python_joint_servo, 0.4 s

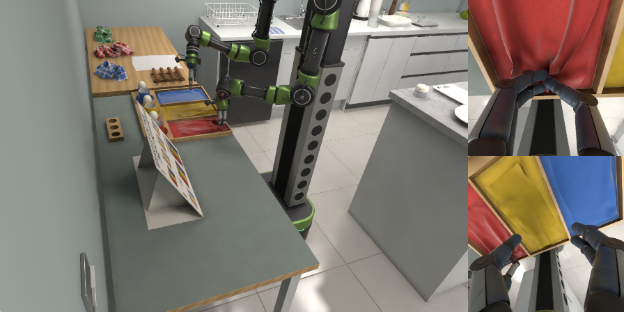R joints 18 -4 115 41 -103 106, 432 -263 952, 0 0 -100, -37 -93 0, 79, tips 0 -49 146, 12 47 147, -12 47 147. L joints -38 -5 94 35 -73 112, 344 -52 822, 0 4 -100, -18 -98 -4, 0, tips 0 6 141, 12 -6 144, -12 -6 143. Torso joints 726. Base. Camera 875 1280 1685, -34 -73 -60, -93 37 8
right.servo_j([0.317, -0.077, 2.006, 0.719, -1.806, 1.851])
right.gripper.move(0.079)
right.move_thumb(0.000, -0.049, 0.146)
right.move_index(0.012, 0.047, 0.147)
right.move_middle(-0.012, 0.047, 0.147)
left.servo_j([-0.659, -0.085, 1.642, 0.603, -1.277, 1.953])
left.gripper.move(0.000)
left.move_thumb(0.000, 0.006, 0.141)
left.move_index(0.012, -0.006, 0.144)
left.move_middle(-0.012, -0.006, 0.143)
torso.move(0.726)
base.move(0.000, 0.000, 0.000)

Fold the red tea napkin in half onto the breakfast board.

right.servo_j([0.317, -0.078, 2.007, 0.719, -1.806, 1.852])
right.move_middle(-0.012, 0.048, 0.147)
left.servo_j([-0.646, -0.094, 1.676, 0.612, -1.300, 1.954])
left.move_thumb(0.000, -0.009, 0.133)
left.move_index(0.012, 0.007, 0.138)
left.move_middle(-0.012, 0.006, 0.138)
base.move(0.000, 0.000, -0.001)
